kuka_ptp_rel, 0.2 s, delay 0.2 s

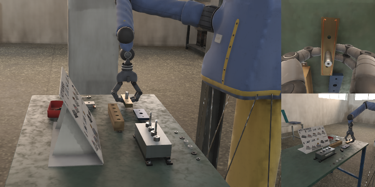R joints 105 53 -125 131 -67 -6 -5, 533 -295 24, -3 0 -100, -98 19 3, 32, tips 0 -28 158, 15 26 160, -15 26 160. Torso joints 725. Base. Camera 1184 1356 604, -39 -88 -29, -92 39 5

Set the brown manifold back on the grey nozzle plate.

PTP_REL {A1 0.25, A2 -1.70, A3 1.26, A4 0.46, A5 -0.23, A6 0.73, A7 2.30}
GRIP(17.0)
